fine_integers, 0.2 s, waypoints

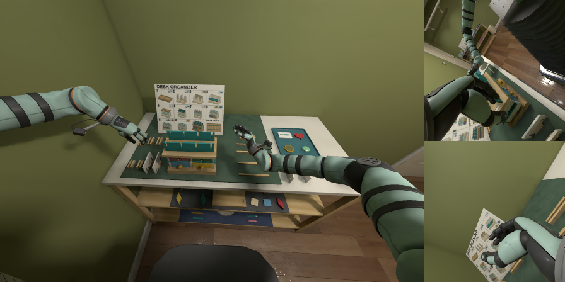R 608 -87 1012, 31 88 36, 94 -24 -23, 25, tips 13 21 105, 18 58 105, 3 58 106. L 472 302 1050, 16 -1 -99, 11 99 1, 24, tips 13 -21 104, 17 -58 105, 4 -58 105. Base. Camera 108 4 1443, 69 3 -72, 4 -100 0
60793,-8710,101184,-11788,-6268,-14415,2466,1276,2077,10451,1821,5808,10531,302,5799,10578,47232,30171,105048,1624,29767,-20,2435,1263,-2083,10430,1738,-5786,10497,364,-5770,10541,0,0,0

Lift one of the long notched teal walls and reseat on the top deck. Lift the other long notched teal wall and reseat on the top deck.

59938,-7190,100479,-11991,-7983,-13763,2486,1286,2071,10446,1818,5810,10529,305,5802,10575,47229,30156,105038,1626,29771,-12,2434,1276,-2077,10432,1733,-5709,10493,366,-5777,10538,11,-1,-1
